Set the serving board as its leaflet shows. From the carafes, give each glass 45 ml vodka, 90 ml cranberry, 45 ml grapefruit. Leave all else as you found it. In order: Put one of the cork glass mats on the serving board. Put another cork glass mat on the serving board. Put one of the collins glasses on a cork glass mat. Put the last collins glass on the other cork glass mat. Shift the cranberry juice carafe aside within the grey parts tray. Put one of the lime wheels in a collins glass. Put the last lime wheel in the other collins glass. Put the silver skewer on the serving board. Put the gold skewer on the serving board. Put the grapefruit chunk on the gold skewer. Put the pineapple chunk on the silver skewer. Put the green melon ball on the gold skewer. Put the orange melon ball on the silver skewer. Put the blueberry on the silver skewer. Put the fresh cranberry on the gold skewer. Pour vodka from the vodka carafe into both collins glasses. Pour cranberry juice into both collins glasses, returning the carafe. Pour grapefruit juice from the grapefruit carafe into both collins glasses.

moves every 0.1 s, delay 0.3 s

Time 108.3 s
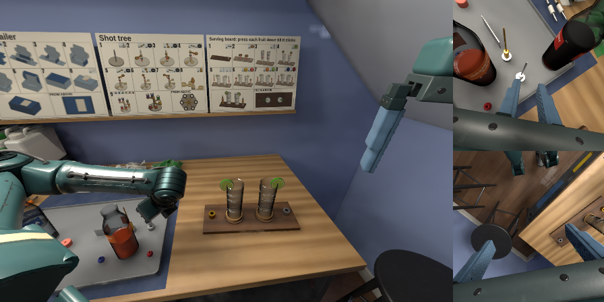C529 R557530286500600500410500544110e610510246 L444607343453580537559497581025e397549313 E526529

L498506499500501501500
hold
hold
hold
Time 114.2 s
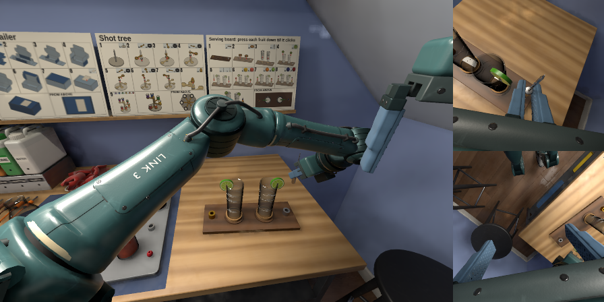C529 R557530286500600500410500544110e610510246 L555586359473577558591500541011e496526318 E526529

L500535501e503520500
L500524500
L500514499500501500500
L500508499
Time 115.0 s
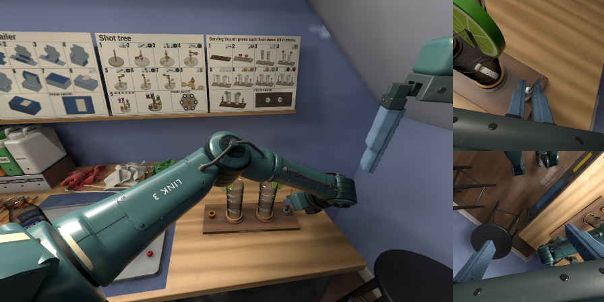C529 R557530286500600500410500544110e610510246 L555612359476576560593500538011e499543319 E526529

L499500499
hold
L499503500
L499507500
L499511500
L500511500
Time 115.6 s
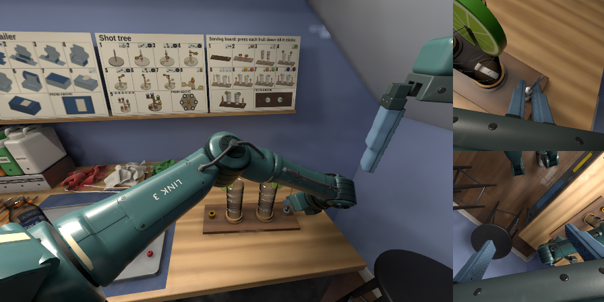C529 R557530286500600500410500544110e610510246 L555613359476576560593500538011e499543319 E526529

L500509501
L500506500
L499504500
hold
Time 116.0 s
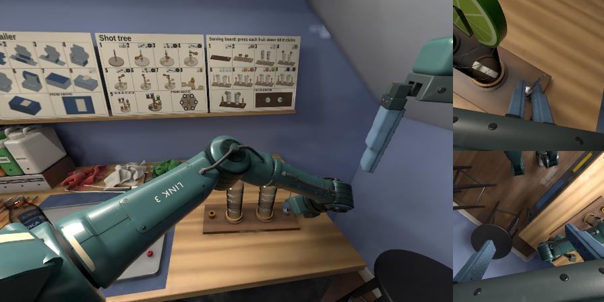C529 R557530286500600500410500544110e610510246 L555617359476576560593500538011e499545319 E526529

hold
hold
L500500500500500500515
hold
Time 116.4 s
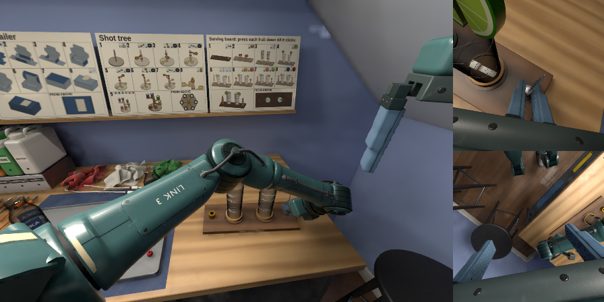C529 R557530286500600500410500544110e610510246 L555618359476576560593500538011e500546318 E526529

hold
L500500500
hold
hold
hold
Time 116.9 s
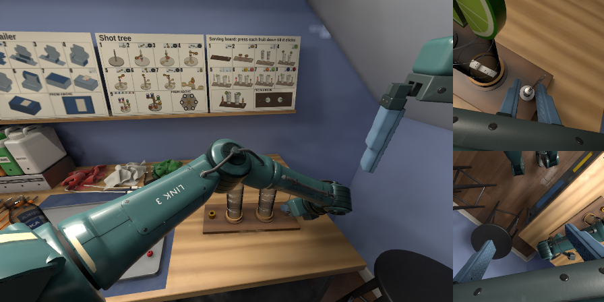C529 R557530286500600500410500544110e610510246 L555618359476576560593500538026e500546318 E526529

hold
L500487500
L500472500
L499458500e494472503
L500451500e493468501
L500446500e493466499
L500446500
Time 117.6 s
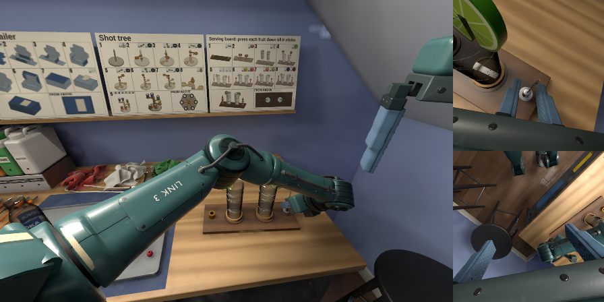C529 R557530286500600500410500544110e610510246 L554613359476576560593500538026e498543319 E526529

L499446500
L499447500
L500453500
L500461501
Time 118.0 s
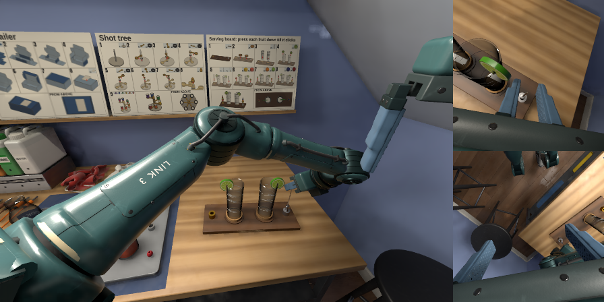C529 R557530286500600500410500544110e610510246 L555592359476576560593500537026e496530319 E526529

L500472501
L500482501
L500489500
L500493499
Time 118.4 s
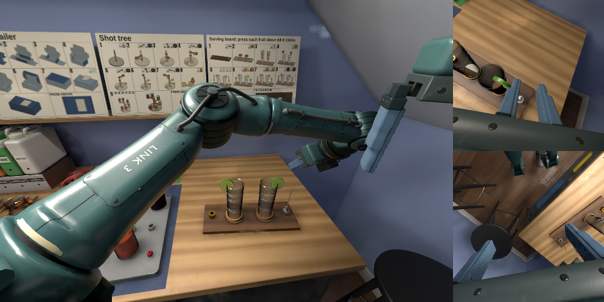C529 R557530286500600500410500544110e610510246 L554572359476576560593500537026e494521318 E526529

L500496500
hold
hold
hold
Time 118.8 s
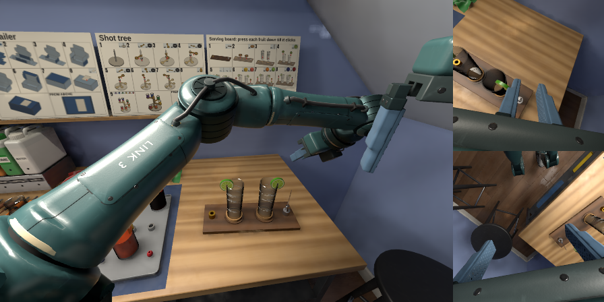C529 R557530286500600500410500544110e610510246 L554566359476576560593500538026e493519317 E526529

hold
L498502500500498498500
L495503502498495496500
L491505503496492494500
L487507505495488492500
L483510505494485490500
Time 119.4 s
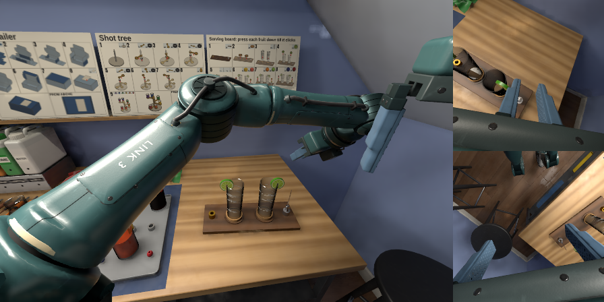C529 R557530286500600500410500544110e610510246 L554566359476576560592499538026e493519317 E526529

L479511506492481487500
L475511507491477486500
L471512507490473485500
L469512507489470484500
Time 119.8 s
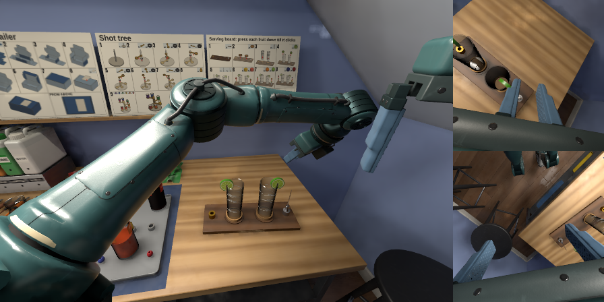C529 R557530286500600500410500544110e610510246 L549569361476583550584492553026e488520321 E526529

L465512507488466484500
L462511506487463485500
L459510506486460486500
L456508506486457486500e450520511
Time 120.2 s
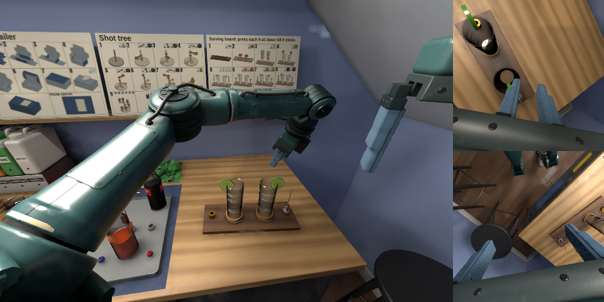C529 R557530286500600500410500544110e610510246 L538573364480593530556486581026e476524328 E526529

L453506505485455488500e449522508
L450503504484453489500e445522503
L447501503483452491500e444520498
L444499502482451493500e442519492
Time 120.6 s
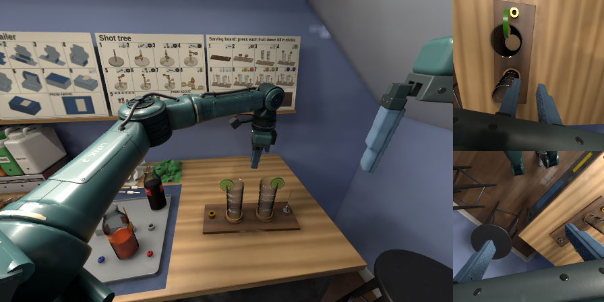C529 R557530286500600500410500544110e610510246 L521577367492600503501497600026e458530334 E526529

L442496501481451494500e444517488
L440493499481451496500e443516482
L439491496481452497500e446516479
L438489494480454499500e449512474
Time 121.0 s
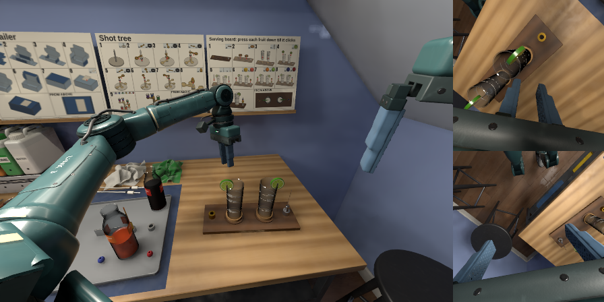C529 R557530286500600500410500544110e610510246 L499578369513597480439524575026e434539333 E526529

L438487491480456499500e451508470
L440484489481457500500e454503467
L442483486481460501500e458502465
L445481484482462501500e463500464
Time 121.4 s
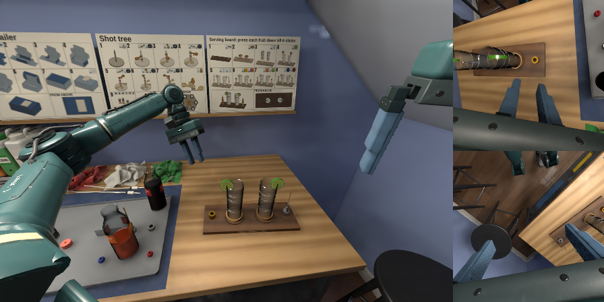C529 R557531286500600500410500544110e611510246 L474575367535589471409540511026e411546325 E526529

L449481482483465501500e467498463
L453480480484467501500
L457480479484470501500
L462480480486473501500
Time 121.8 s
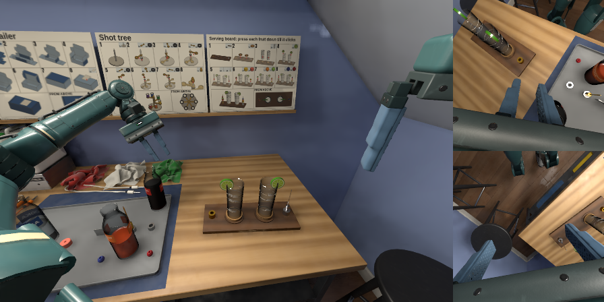C529 R557530286500600500410500544110e610510246 L449567362552582474421534449026e393546310 E526529

L468481481488476502500e485493470
Re500498500 L473483481489479502500e487490472
L478485483490482501500e490490475
L482487485492485501500e493492481
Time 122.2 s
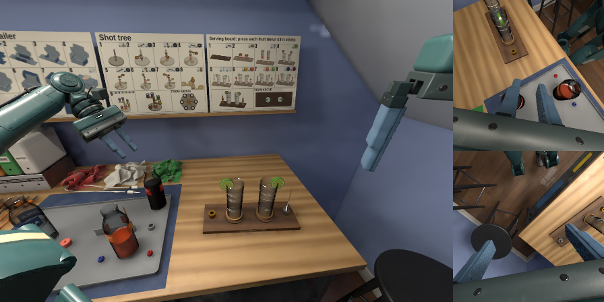C529 R557530286500600500410500544110e610510246 L431559354561577482452518414026e383544295 E526529

L486488488494488501500
L490492491496492501500
L494495495498495500500
hold
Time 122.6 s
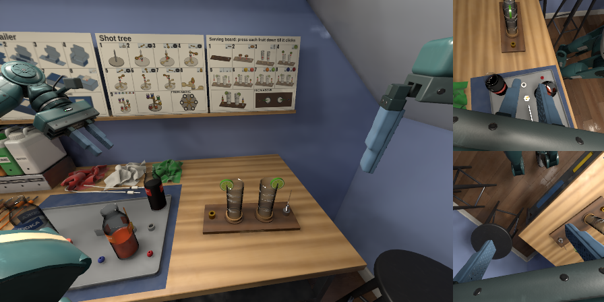C529 R557530286500600500410500544110e610510246 L421553347563577489477504403026e378541284 E526529

hold
hold
L500513499
L500527499
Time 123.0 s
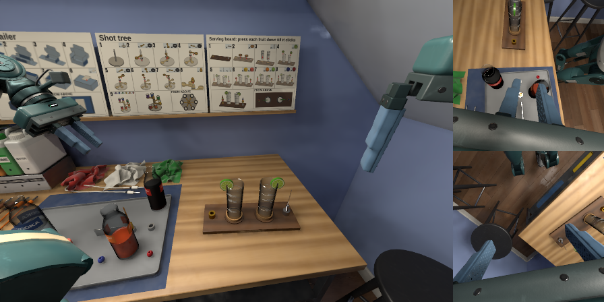C529 R557530286500600500410500544110e610510246 L418550344564577491486500401026e377540281 E526529

L500541499499500500500
L500548500
L499552500
L499553500
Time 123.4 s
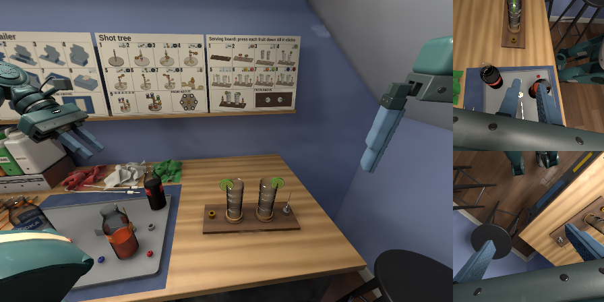C529 R557530286500600500410500544110e610510246 L418555344564577491486500401026e376539278 E526529

L499553500
L500553499
L500552499
L500550499
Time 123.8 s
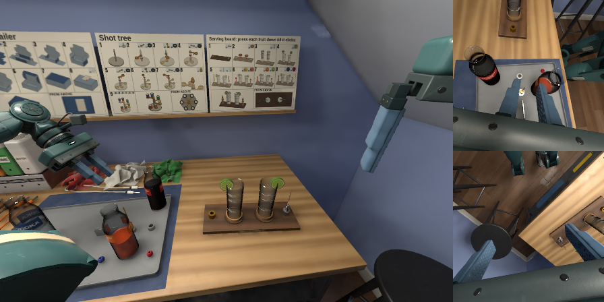C529 R557530286500600500410500544110e610510246 L418576344564576490486499401026e376538274 E526529

L500544500
L500537501
L500527501
L500518500
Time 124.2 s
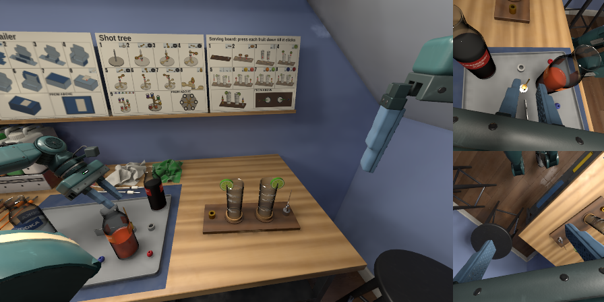C529 R557530286500600500410500544110e610510246 L418598343564576490486499401026e376538276 E526529

L499511500
L500507500
L500504501
hold
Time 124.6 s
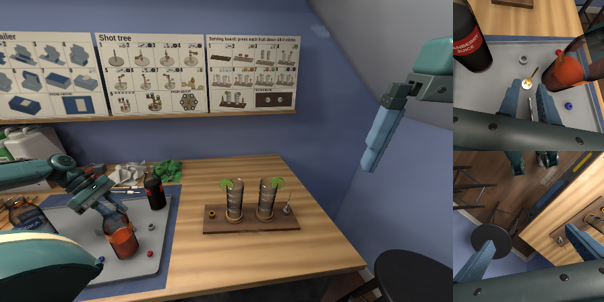C529 R557530286500600500410500544110e610510246 L418610344564576490486499401026e377540279 E526529

L500500500
hold
hold
hold
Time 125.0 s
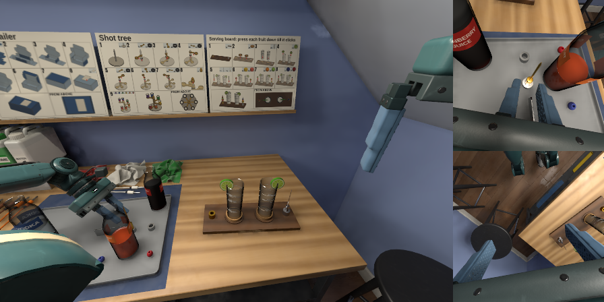C529 R557530286500600500410500544110e610510246 L418612344564577490486499401026e377540280 E526529

L506508498
L512515496
L513517496
L510513498
L507510499
L505507499
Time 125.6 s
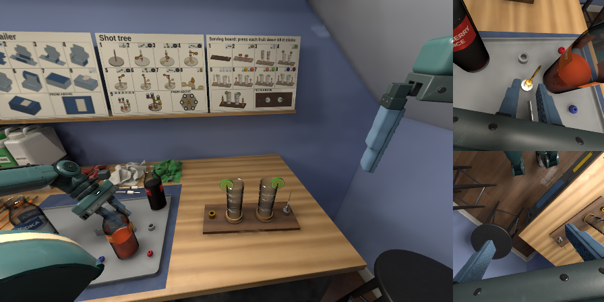C529 R557530286500600500410500544110e610510246 L420615343564577490486499401026e377541281 E526529

hold
hold
L500500500
L500500500500500500474
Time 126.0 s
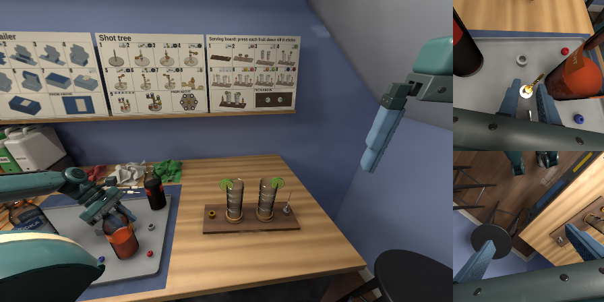C529 R557530286500600500410500544110e610510246 L423620342564577490486499401026e378541283 E526529

hold
hold
hold
hold
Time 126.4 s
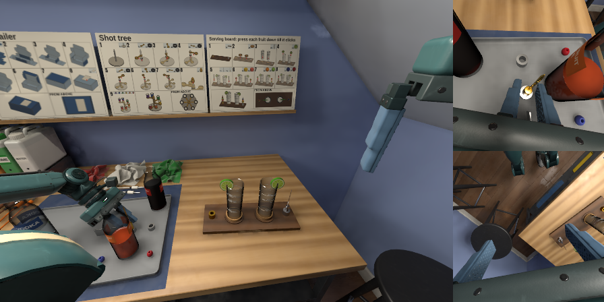C529 R557530286500600500410500544110e610510246 L424620342564577490486499401019e378541283 E526529

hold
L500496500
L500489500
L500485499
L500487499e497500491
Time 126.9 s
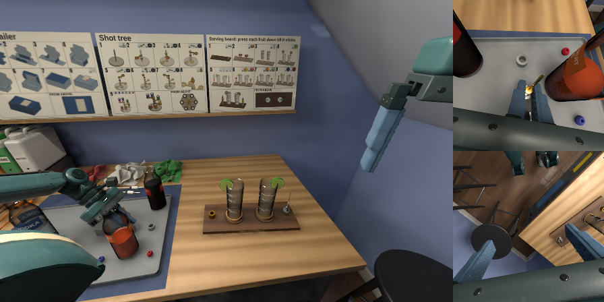C529 R557530286500600500410500544110e610510246 L424620342564577490486499401010e378541283 E526529

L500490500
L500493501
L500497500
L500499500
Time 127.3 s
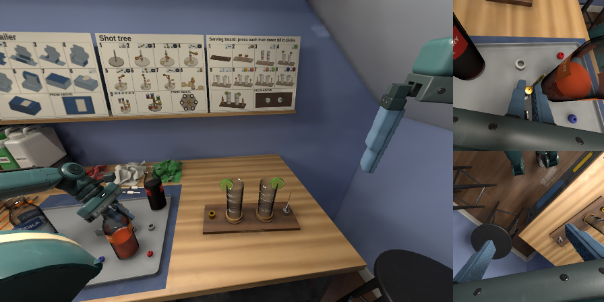C529 R557530286500600500410500544110e610510246 L424615342564577491486499401011e377541280 E526529

hold
hold
L508487502500501500500
L517474504500502500500
L526463505500503501500
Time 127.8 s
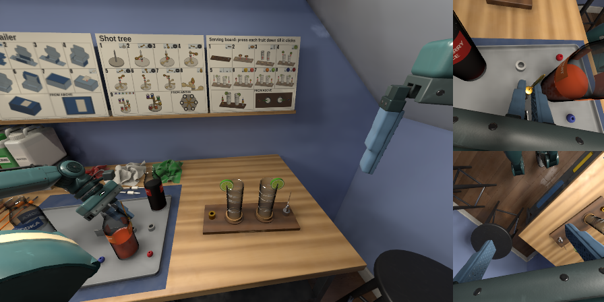C529 R557531286500600500410500544110e611510246 L424614342564577490486499401010e377541280 E526529

L532459505500504500500
L538460506500505500500
L542464507500505500500
L547472509500506500500
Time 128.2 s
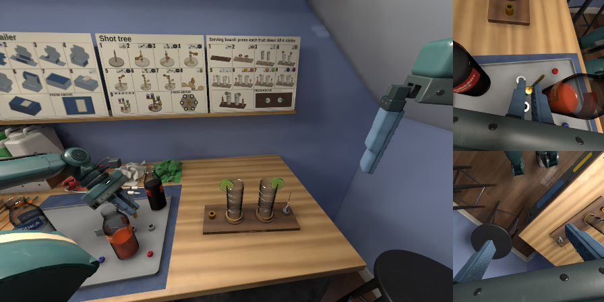C529 R557531286500600500410500544110e611510246 L431603344563577488483499401010e377541280 E526529

L550480510500505499500
L552491511500505499500
L553501510500505500500
L551512510500505500500
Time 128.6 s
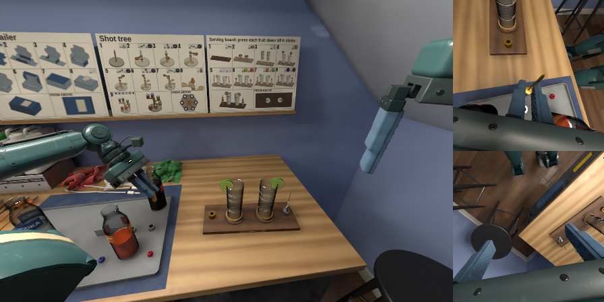C529 R557531286500600500410500544110e611510246 L449589347561577483475499403010e379543288 E526529

L549522510500505499500
L543532510500504499500
L537537508501504500500
L530538505501504500500
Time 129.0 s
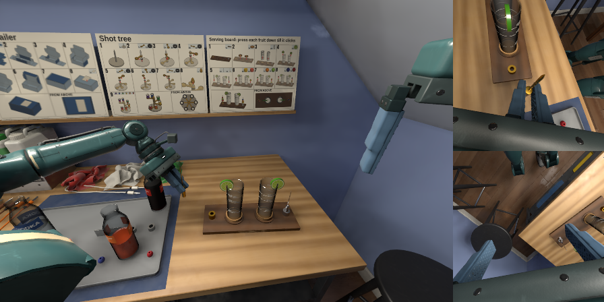C529 R557531286500600500410500544110e610510246 L471591351560577479468499405010e388549303 E526529

L525534504501503500500
L517525503500502499500
L509517501
L503511500
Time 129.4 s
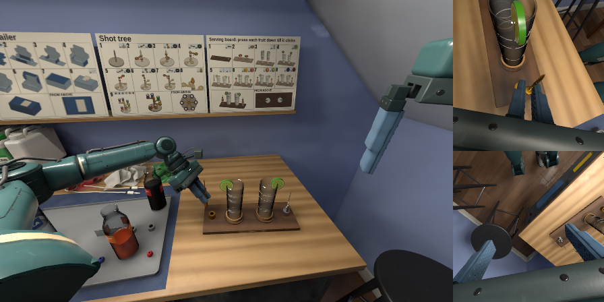C529 R557531286500600500410500544110e610510246 L486606354559577475462499408010e399556314 E526529

L500507499
L500503500
hold
hold
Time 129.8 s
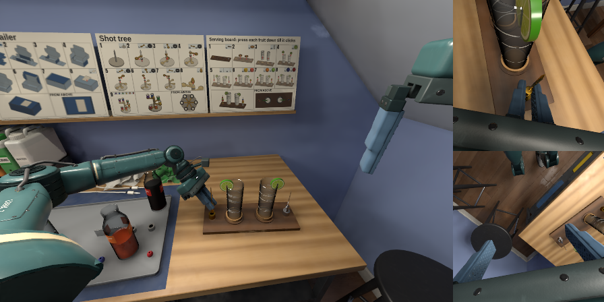C529 R557531286500600500410500544110e611510246 L490612354559576474461499408010e403560317 E526529

hold
L499501501
L498503503
hold
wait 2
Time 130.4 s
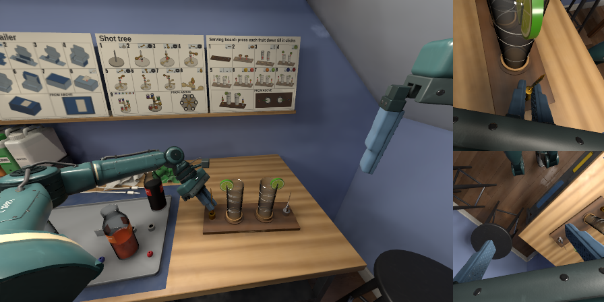C529 R557531286500600500410500544110e611510246 L489613354559576474461500408010e403560317 E526529

L500500499
L500500498
hold
hold
hold
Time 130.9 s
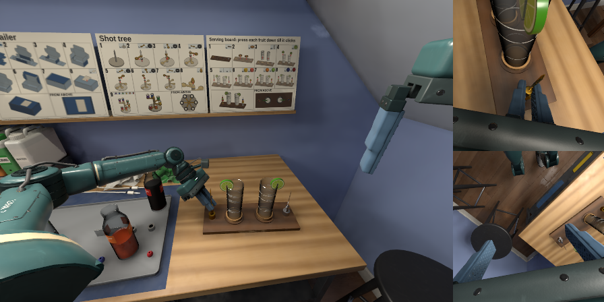C529 R557531286500600500410500544110e611510246 L489614355559576474461500408010e403560317 E526529

hold
L500500501
L499503501
L500506501
L500509501e501500501
L499511501e501500501
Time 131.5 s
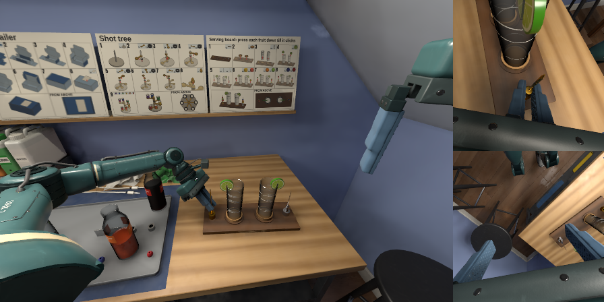C529 R557531286500600500410500544110e611510246 L489614355559576474461499408010e403560317 E526529

L499509501e501501501
L499508501
hold
hold
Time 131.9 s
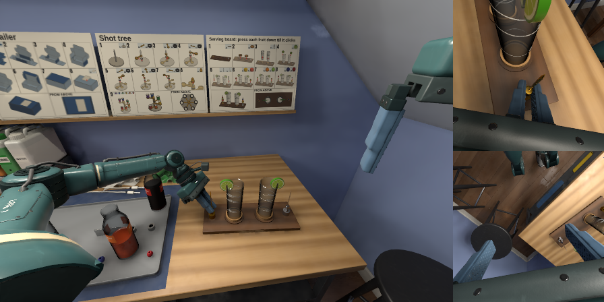C529 R557530286500600500410500544110e610510246 L489617355560576474461499408010e403560318 E526529

hold
L499502501500500500515
hold
hold
hold
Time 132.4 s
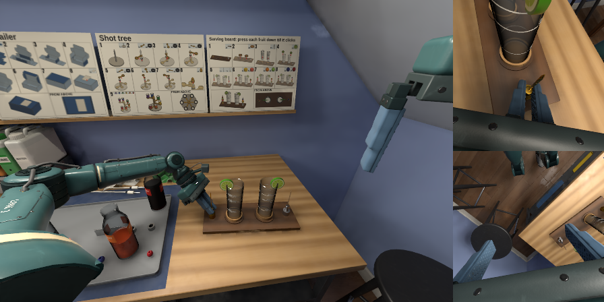C529 R557530286500600500410500544110e610510246 L489618355560576474461499408010e404561318 E526529

hold
hold
hold
L500485501501501501500
L500470501502502501500
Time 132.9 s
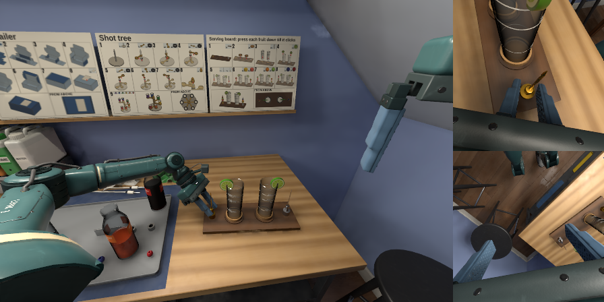C529 R557530286500600500410500544110e610510246 L489618355560576474461499408025e404561318 E526529

L499454500503503501500
L497446499503505501513
L492442499505508501500
L485446497506510502500
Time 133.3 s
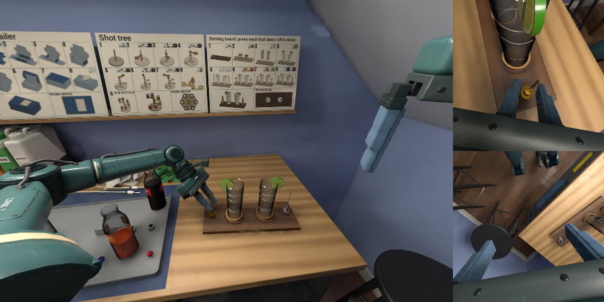C529 R557530286500600500410500544110e610510246 L489610355558577474459501409025e403559318 E526529

L472462492508514503500
L460480489509517503500
L453494488509518503500
L452499489509518504500
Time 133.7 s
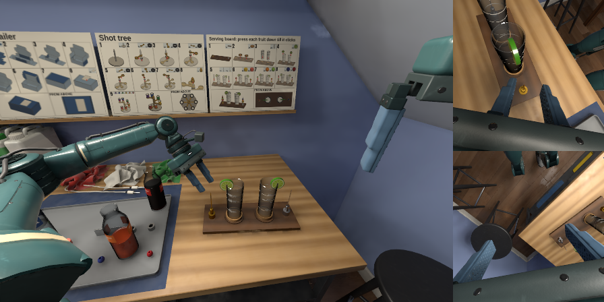C529 R557530286500600500410500544110e610510246 L484587354553580474448507415038e401553317 E526529

L452502489509518504500
L452502490509518504500
L451502489509518504500
L450502488508518504500
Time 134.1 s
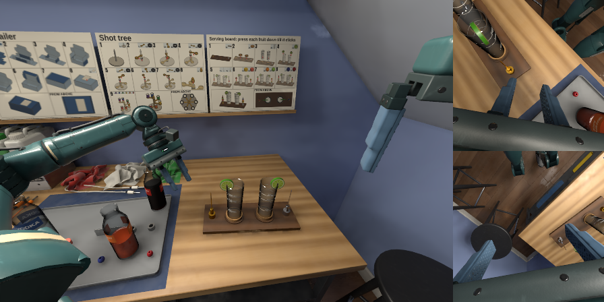C529 R557530286500600500410500544110e610510246 L465585350543587474428515432038e393549310 E526529

L450502487506519504500
L450501487505520504500
L451501488505520504500
L451501489505519504500
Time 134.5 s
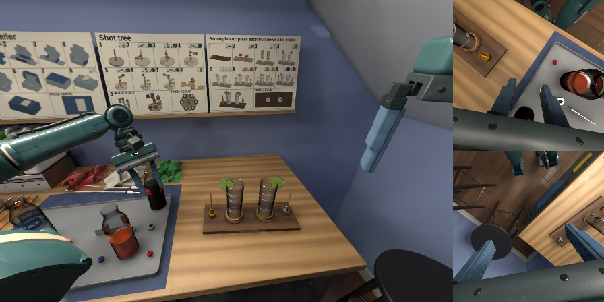C529 R557530286500600500410500544110e610510246 L444585345531592475413518455038e385546299 E526529

L452501489505519504500e490496478
L452501490505520504500e492498479
L454505491504520504500
L455511490503520504500
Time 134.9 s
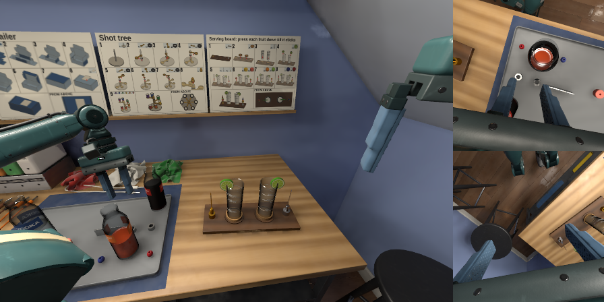C529 R557530286500600500410500544110e610510246 L422586339518595475402515486038e379543286 E526529

L458518490502520504500
L461524491502520504500
L463529492501520505500
L465532492500520505500
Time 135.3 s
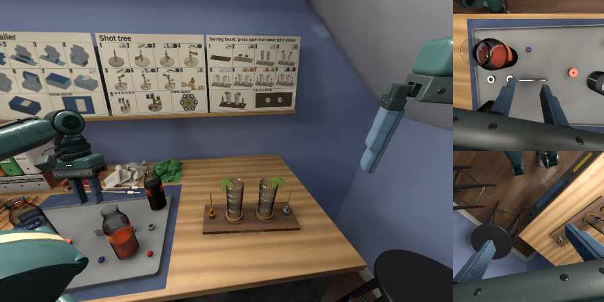C529 R557530286500600500410500544110e610510246 L405589336508597476401510511038e376542279 E526529

L466534493500520505500
L466533493500520504500
L470529493500517504500
L477524494500514503500e499500494
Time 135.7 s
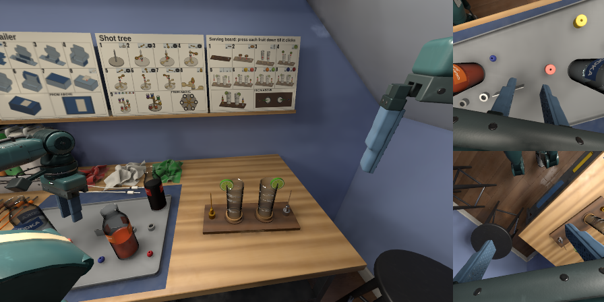C529 R557530286500600500410500544110e610510246 L390601333495597477408504539038e375540273 E526529

L486519496501509502500
L492514498501505501500
L496510499
L499508500
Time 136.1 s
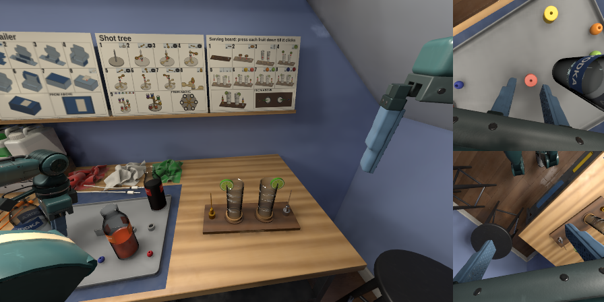C529 R557530286500600500410500544110e610510246 L379613330485597479419500559038e375539270 E526529

hold
hold
hold
L500509500
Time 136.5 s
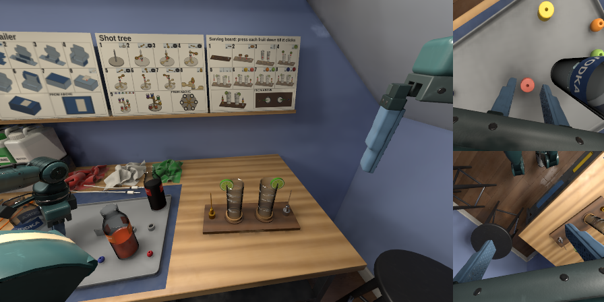C529 R557530286500600500410500544110e610510246 L377617330484597480421500561038e375539270 E526529

L501517501
L501519501
L500515501
L499510500
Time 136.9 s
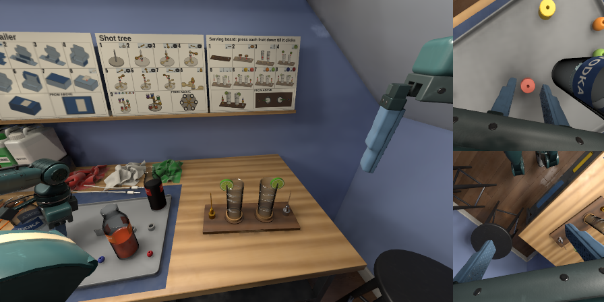C529 R557530286500600500410500544110e610510246 L377620330484597480421500561038e375539271 E526529

L499506500
L500503500
hold
hold
